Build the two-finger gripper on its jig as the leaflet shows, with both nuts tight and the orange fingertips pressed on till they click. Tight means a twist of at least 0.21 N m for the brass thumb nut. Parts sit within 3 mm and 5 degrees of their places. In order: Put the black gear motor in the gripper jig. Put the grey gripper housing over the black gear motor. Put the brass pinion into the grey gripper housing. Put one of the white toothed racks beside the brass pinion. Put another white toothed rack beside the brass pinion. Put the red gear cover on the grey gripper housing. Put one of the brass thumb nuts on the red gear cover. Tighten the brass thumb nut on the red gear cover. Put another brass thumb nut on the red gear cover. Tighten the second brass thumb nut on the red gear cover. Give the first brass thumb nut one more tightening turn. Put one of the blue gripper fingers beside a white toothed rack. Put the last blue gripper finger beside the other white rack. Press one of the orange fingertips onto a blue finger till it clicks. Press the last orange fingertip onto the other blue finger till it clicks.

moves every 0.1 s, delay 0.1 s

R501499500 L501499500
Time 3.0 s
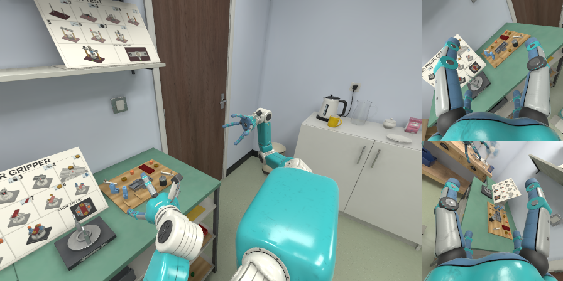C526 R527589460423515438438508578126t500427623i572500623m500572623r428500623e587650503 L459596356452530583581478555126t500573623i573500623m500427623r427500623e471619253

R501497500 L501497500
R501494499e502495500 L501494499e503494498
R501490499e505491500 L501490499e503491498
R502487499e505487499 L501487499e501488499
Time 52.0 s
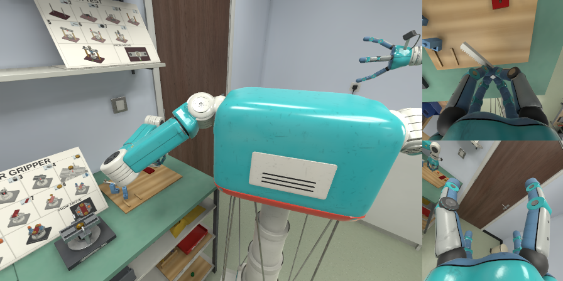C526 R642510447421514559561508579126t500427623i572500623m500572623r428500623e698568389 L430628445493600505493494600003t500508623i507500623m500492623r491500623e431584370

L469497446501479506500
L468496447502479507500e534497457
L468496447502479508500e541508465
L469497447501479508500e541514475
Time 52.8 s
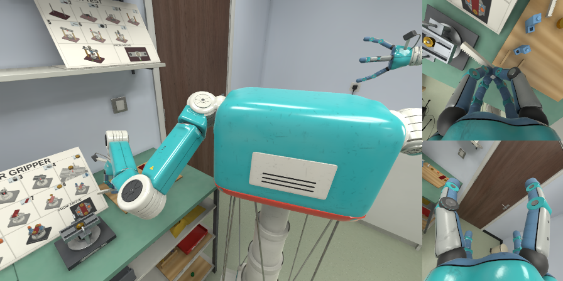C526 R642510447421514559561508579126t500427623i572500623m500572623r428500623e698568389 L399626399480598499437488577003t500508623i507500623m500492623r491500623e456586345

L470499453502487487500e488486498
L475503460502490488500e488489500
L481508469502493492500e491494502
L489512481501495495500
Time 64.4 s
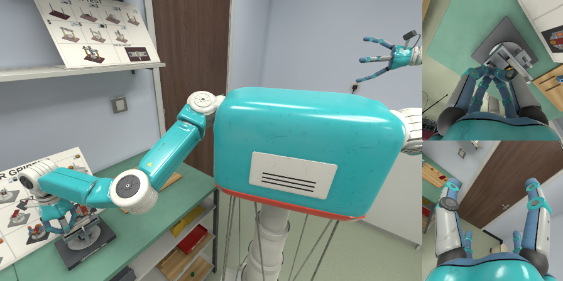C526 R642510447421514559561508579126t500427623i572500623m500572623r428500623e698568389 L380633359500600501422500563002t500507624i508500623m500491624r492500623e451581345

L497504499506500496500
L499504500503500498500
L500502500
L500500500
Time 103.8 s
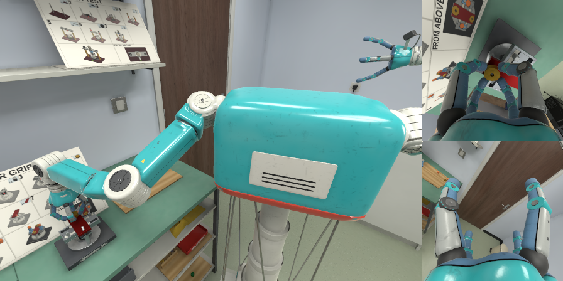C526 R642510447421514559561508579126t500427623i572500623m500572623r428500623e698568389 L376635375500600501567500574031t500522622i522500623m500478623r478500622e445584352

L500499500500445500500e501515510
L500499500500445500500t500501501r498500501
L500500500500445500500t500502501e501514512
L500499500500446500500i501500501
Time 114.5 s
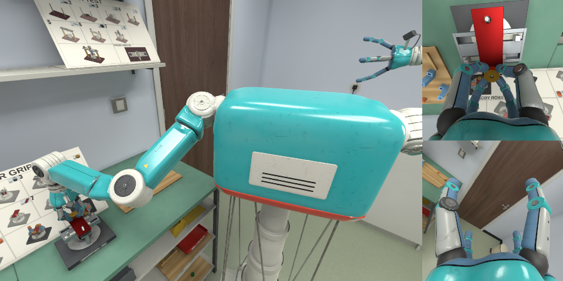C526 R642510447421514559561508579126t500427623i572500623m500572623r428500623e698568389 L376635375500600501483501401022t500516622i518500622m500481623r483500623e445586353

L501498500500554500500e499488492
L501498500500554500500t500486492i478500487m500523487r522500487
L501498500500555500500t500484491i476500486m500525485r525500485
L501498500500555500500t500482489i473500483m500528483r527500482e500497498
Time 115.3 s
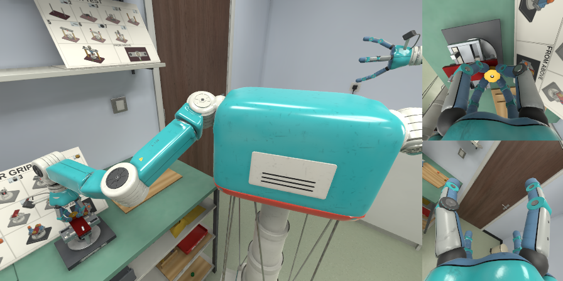C526 R642510447421515559561508579126t500427623i572500623m500572623r428500623e698568389 L376635375500600502403500525021t500517622i518500622m500482622r483500622e444580350

L501498498500555501500e501500499
L501498498500555501500e502501499
L501498498499555500500e501499499
L501498498499554500500e500501500
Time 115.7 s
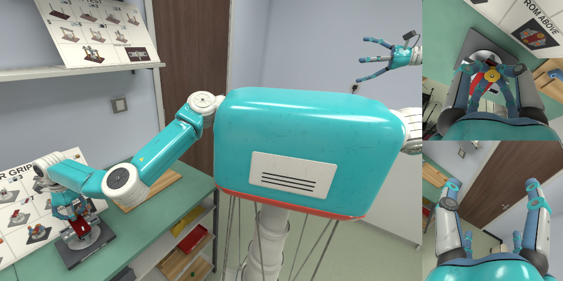C526 R642510447421515559561508579126t500427623i572500623m500572623r428500623e698568389 L376635375500600501454499589021t500517623i518500622m500482622r483500622e444580350

L501498498500555500500e500499499
L501498498500555500500e501501500
L500498498500554500500e500499500
L500497498500555500500e501501500
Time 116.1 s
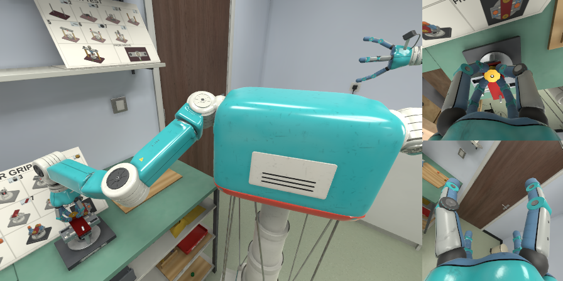C526 R642510447421515559561508579126t500427623i572500623m500572623r428500623e698568389 L376636375500600502535499594021t500517623i518500622m500482622r483500622e444580350

L500497498500554501500e500499499
L500498498500555501500e501501500
L500498498499555501500e500498499
L500497498499551500500
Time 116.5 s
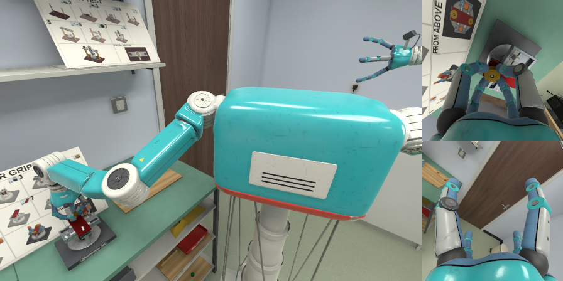C526 R642510447421515559561508579126t500427623i572500623m500572623r428500623e698568389 L376636375499600501593500537021t500517623i518500622m500482622r483500622e444580350

L499497498500534500500
L499497499500516500500
L500497499
L500497499500501501500
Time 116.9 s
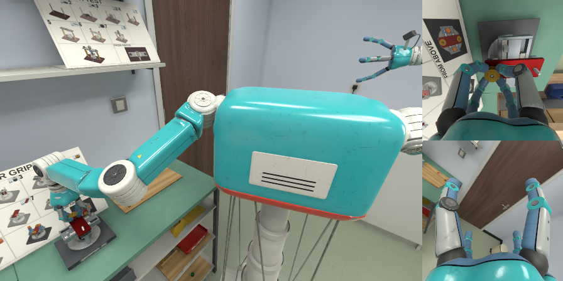C526 R642510447421515559561508579126t500427623i572500623m500572623r428500623e698568389 L376636375500600501600500504021t500517623i518500622m500482622r483500622e444578349

hold
hold
Lt500490495i485500493m500514493r514500493
Lt500501500i499500500m500501500r501500500
L499498499500499500500t500502500i501500500m500499500r499500500
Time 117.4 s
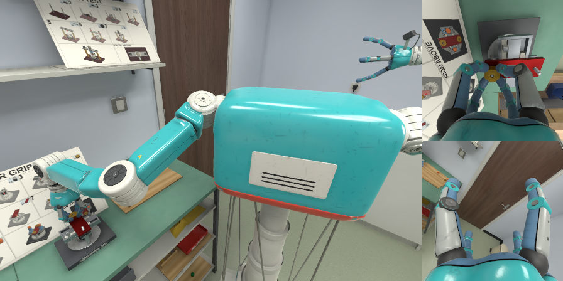C526 R642510447421515559561508579126t500427623i572500623m500572623r428500623e698568389 L376635375499600501600500504023t500517623i519500623m500481622r482500623e444578348

L499498499500495500500t500502500i502500500m500498500r498500500e500504502
L500498499500476500500t500503499i502500499m500497499r497500499e501509504
L500499500500457499500i502500499
L500500501500448499500t500502500i502500499m500499500r497500500e502512507
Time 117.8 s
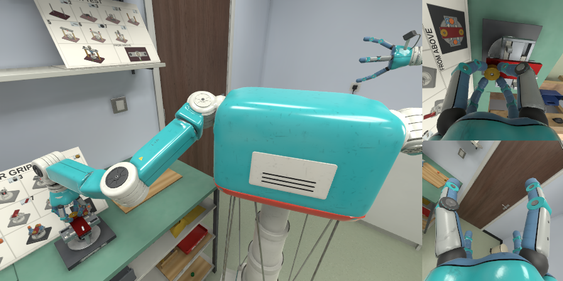C526 R642510447421514559561508579126t500427623i572500623m500572623r428500623e698568389 L376635375500600501592500538029t500521622i522500623m500478622r480500622e444580350

L500500501500445500500
L500499500500445500500e503514508
L500498500500446500500t500501501i501500501m500499501r498500501
L501500500500446499500e502514511
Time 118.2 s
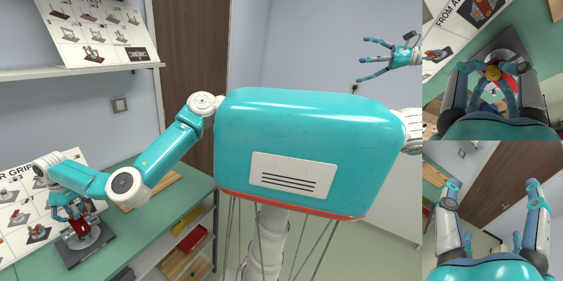C526 R642510447421514559561508579126t500427623i572500623m500572623r428500623e698568389 L376635375500600501534499594031t500523623i524500623m500478622r478500623e445586353

L500500500500446499500t500501500m500498500
L500499500500445500500m500499500r499500500e501514512
L500499500499445500500
L500499500500446499500e500507506
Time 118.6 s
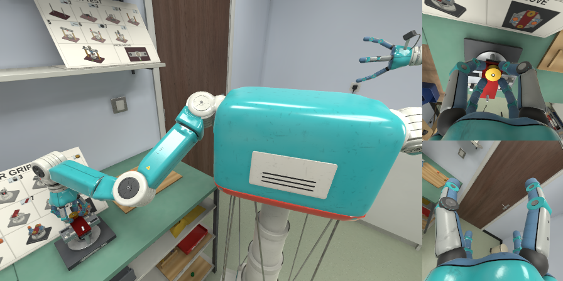C526 R642510447421514559561508579126t500427623i572500623m500572623r428500623e698568389 L376635375500600501453499588034t500524623i524500623m500476623r476500623e446592358

L500499500500446500500e500500499
L500499500499446500500e500498497
L500499500500446500500
L500498500500446500500e500500501
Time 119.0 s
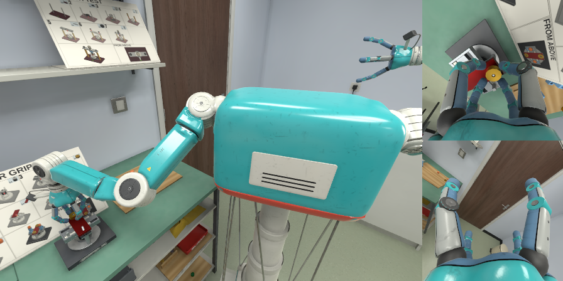C526 R642510447421514559561508579126t500427623i572500623m500572623r428500623e698568389 L376635375499600501403499526034t500524623i524500623m500476623r476500623e446592359

L500499500500445499500e500497498
L500499500500445500500
L500499500500445500500e500501501
L500499500500446500500e500497497
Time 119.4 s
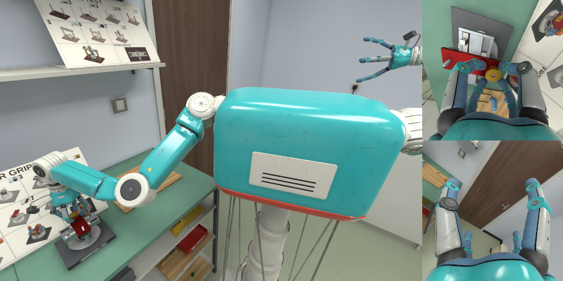C526 R642510447421514559561508579126t500427623i572500623m500572623r428500623e698568389 L376635375500600501416500445034t500524623i524500623m500476623r476500623e446592359

L500499500500446500500
L500499500501446499500e500501501
L500499500501449499500e499498498
L500499499500468500500
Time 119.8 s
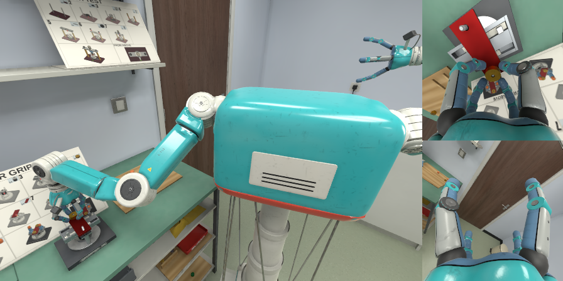C526 R642510447421514559561508579126t500427623i572500623m500572623r428500623e698568389 L376635375500600502481502402034t500524623i524500623m500476623r476500623e446592358

hold
hold
hold
Lt500495500i495500500m500504500r505500500
hold
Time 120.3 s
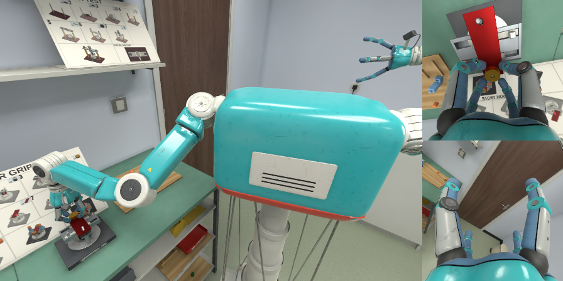C526 R642510447421514559561508579126t500427623i572500623m500572623r428500623e698568389 L376635375499600502490502400032t500523623i523500623m500477623r477500623e446593359

Lt500495500i494500500m500504500r505500500
L500499500500504500500t500495500i494500500m500504500
L500499500500524500500t500495500i494500500m500499500r500500499
L500499500500544500500t500497498i494500497m500505498r506500497
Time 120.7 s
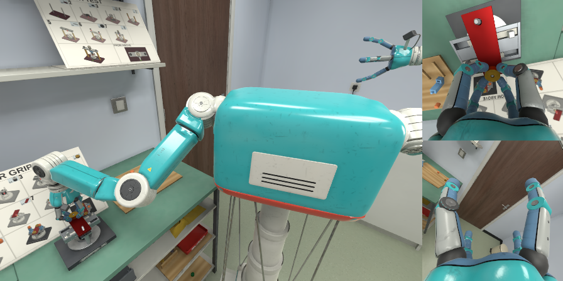C526 R642510447421514559561508579126t500427623i572500623m500572623r428500623e698568389 L376635375500600501474501403025t500518624i518500624m500479623r479500624e446591357

L499499500500552500500t500490494i485500491m500516492r518500491
L499499501500555501500t500483490i476500485m500526486r527500485e499487490
L500499501500556501500t500486493i480500489m500521490r522500489
L500498500500555501500t500487493i481500489m500519490
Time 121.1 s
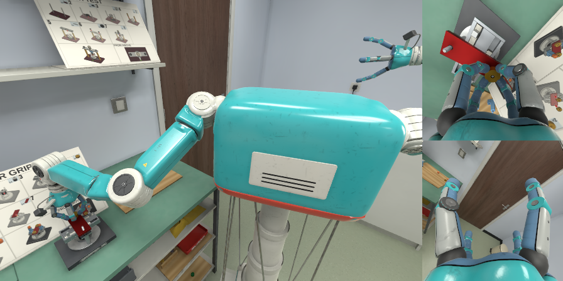C526 R642510447421514559561508579126t500427623i572500623m500572623r428500623e698568389 L376635375500600501412500452021t500517623i516500623m500482622r481500622e445585352

L501498500500554500500e499488493
L501498500500554500500t500485491i479500487m500521488r523500487
L501498500500554500500t500483490i476500485m499524486r526500485e500497498
L501498500500555500500t500481489i474500483m499526484r528500483e500499499
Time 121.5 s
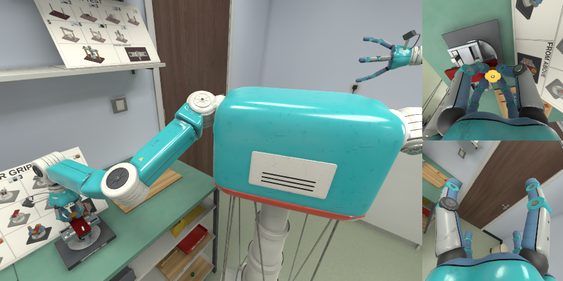C526 R642510447421515559561508579126t500427623i572500623m500572623r428500623e698568389 L375635375500600501405499532021t500516622i516500622m500482622r481500623e444581350

L502498500500555500500m499526484e501502500
L502498499500555501500m499526484e501500499
L502498499500555501500m499526484e502502500
L502498499499555500500e500499499
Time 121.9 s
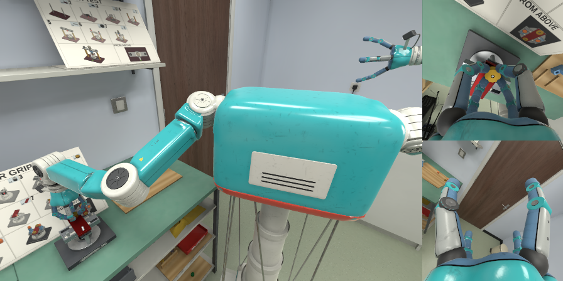C526 R642510447421515559561508579126t500427623i572500623m500572623r428500623e698568389 L375636375499600502461498592021t500516622i516500622m500482622r482500622e444581350

L502498498499554500500e500501500
L502498498500554500500e501499499
L502498498500554500500e501501500
L501498497499554500500e500500499
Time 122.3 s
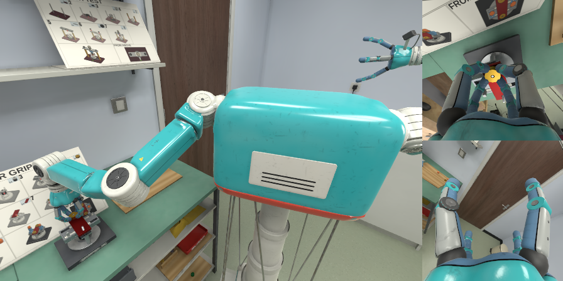C526 R642510447421515559561508579126t500427623i572500623m500572623r428500623e698568389 L376636376500600502542499591021t500516622i516500622m500482622r482500622e444581350

L501498497500554500500e501501500
L501498497500554500500e501499499
L500498497500553501500
L500498497499549501500e499490494
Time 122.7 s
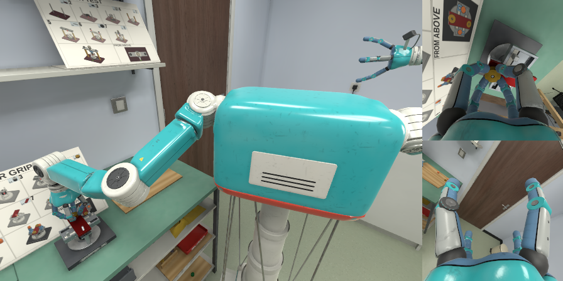C526 R642510447421515559561508579126t500427623i572500623m500572623r428500623e698568389 L376636376500600502595500531021t500516622i516500622m500482622r482500622e444579349

L500498497499530500500
hold
L500498497500501500500
hold
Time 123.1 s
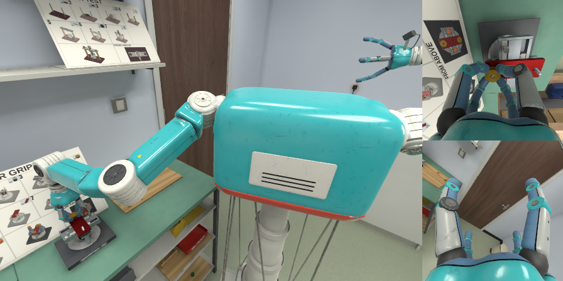C526 R642510447421515559561508579126t500427623i572500623m500572623r428500623e698568389 L376636375500600502600500504021t500516622i516500622m500482622r482500622e444578349

L500499499500500500500m499526484
Lm499526484
Lm499526484
Lm499526484
L500499500500500500500m499526484
Lm499526484
Lm498526484
Lm498526484
Lt500482490i475500485m498525485r526500485
L500498499t500491496i487500494m499513494r514500494
L500498498500499500500t500501500i500500501m500500501r501500500
L500498497t500502500i501500500m500499500r499500500
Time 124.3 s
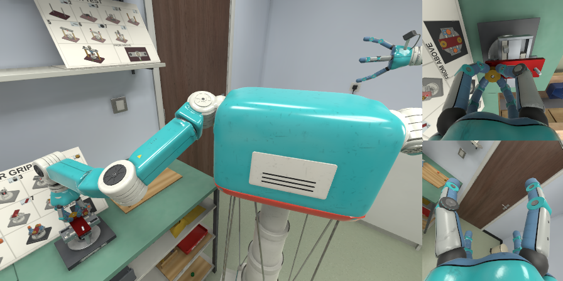C526 R642510447421514559561508579126t500427623i572500623m500572623r428500623e698568389 L376636376500600502600500504022t500517623i517500623m500481622r481500623e444578349

Lt500502499i502500499m500498499r497500499
L500490500500499501500t500503499i502500498m500497499r496500499
L501475503500497501500t500509500i509500499m500491500r491500500e502499498
L506472517499495505500t500513501i515500500m500487501r488500501e506507499
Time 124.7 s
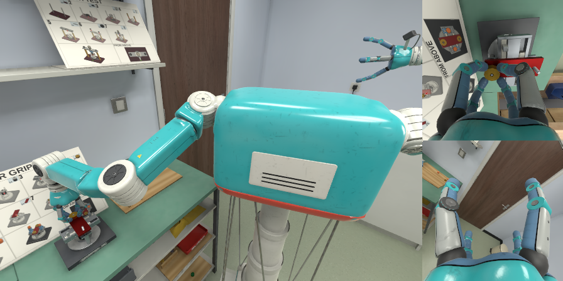C526 R642510447421515559561508579126t500427623i572500623m500572623r428500623e698568389 L376632375499600501600501505029t500520622i520500622m500478622r478500622e444577348

L513479537498491510500t500511501i512500501m500490501e510514501
L517489551499487513500e511521505
L519499555501485516500r497500500e512527510
L520505557504484517500t500501500e513533515
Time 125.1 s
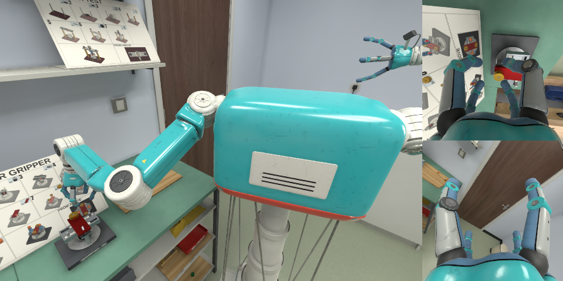C526 R642510447421514559561508579126t500427623i572500623m500572623r428500623e698568389 L382625392483598499596517521052t500533623i533500623m500467623r468500623e449586350

L520505557508483517500m500499500e512531517
L520505557512482514500
L519505556514482511500
L519505558516481506500e503527530
